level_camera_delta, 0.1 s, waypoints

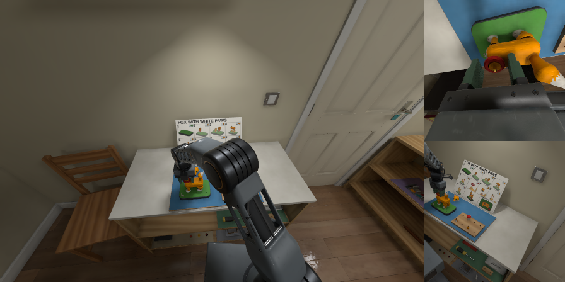R -129 633 426, 0 100 -1, 100 0 8, 49. Base. Camera 761, 0 66 75, 100 0 0

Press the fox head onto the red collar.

R501480509501499500500 B500500500
